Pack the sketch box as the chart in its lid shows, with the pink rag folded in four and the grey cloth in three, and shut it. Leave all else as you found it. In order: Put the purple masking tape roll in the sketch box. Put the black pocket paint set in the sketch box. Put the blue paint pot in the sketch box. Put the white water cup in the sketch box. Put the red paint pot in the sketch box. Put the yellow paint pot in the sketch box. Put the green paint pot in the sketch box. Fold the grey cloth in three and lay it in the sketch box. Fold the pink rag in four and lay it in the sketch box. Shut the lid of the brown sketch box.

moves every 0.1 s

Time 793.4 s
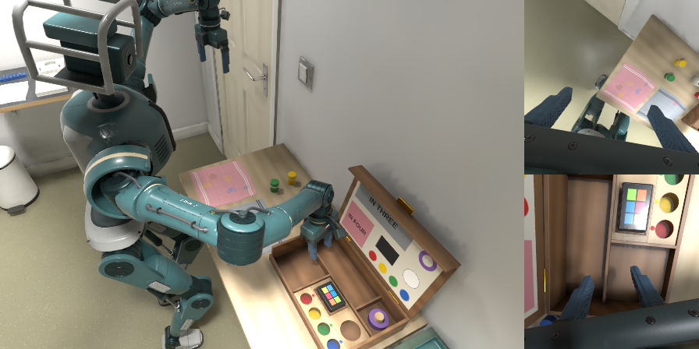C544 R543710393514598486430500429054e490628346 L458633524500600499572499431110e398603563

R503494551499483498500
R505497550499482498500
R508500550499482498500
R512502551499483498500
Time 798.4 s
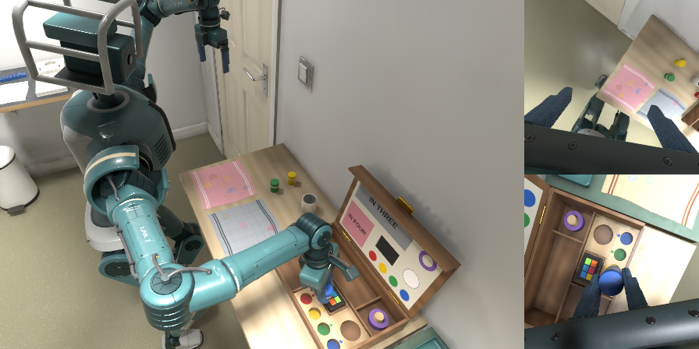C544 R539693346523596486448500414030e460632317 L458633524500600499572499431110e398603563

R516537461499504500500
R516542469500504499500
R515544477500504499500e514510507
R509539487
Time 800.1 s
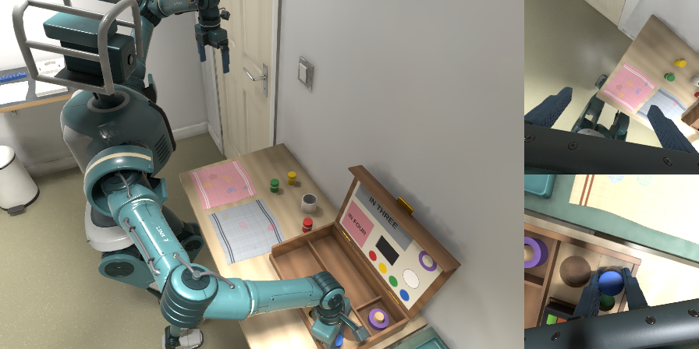C544 R547722331522596484443500418030e467638321 L458633524500600499572499431110e398603563

R499505501
R500505501
R500505501
R500505500
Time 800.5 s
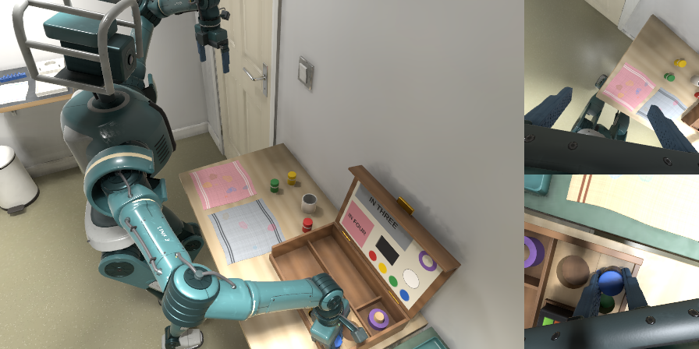C544 R546724331522596484443500418030e468638321 L458633524500600499572499431110e398603563

R500504500
R500504500
R500505500
hold
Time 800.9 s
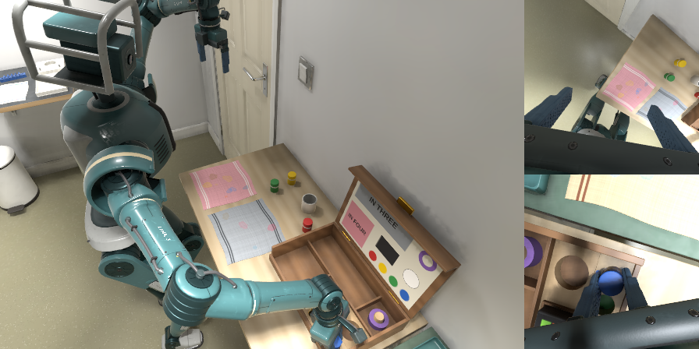C544 R546725331523596484443500418030e468639321 L458633524500600499572499431110e398603563

R500500500
hold
hold
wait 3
R500501500500500500514
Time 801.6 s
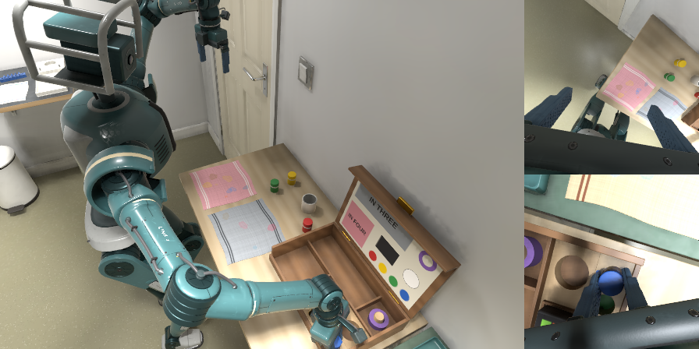C544 R546725331522596484443500418030e468639321 L458633524500600499572499431110e398603563

R500501500500500500507
hold
hold
R500499499
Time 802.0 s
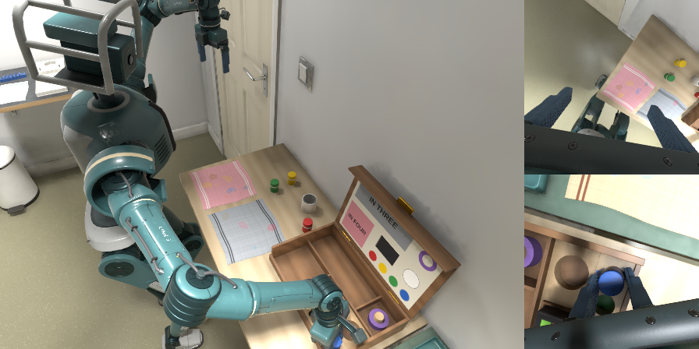C544 R546725331522596484443500418037e468639321 L458633524500600499572499431110e398603563

R500492500
R500481501
R499477506
R499479514500500500537
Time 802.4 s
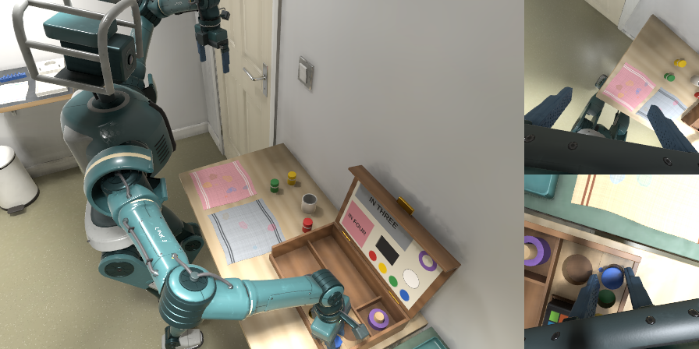C544 R546719332523596484443500418037e466637320 L458633524500600499572499431110e398603563

R498483528500500501500
R497486542501500502500
R497489551
R498492553501500501500
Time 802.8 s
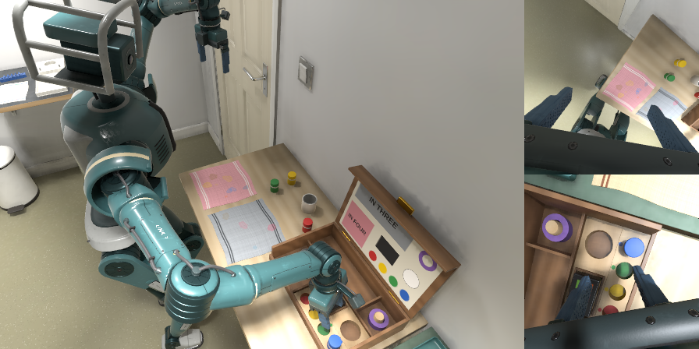C544 R545713348521597485443500418065e470636322 L458633524500600499572499431110e398603563

R498494553501500502500e521492518
R498494554e523492521
R498494555501500502500e523493523
R497496554502500502500e523493526
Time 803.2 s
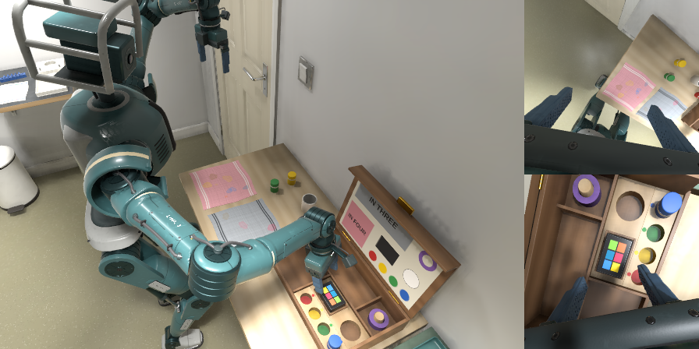C544 R544710371519597486443499418074e479633331 L458633524500600499572499431110e398602563

R497496553e522494527
R496495552501500501500
R496496553501500502500
R496497554502500502500
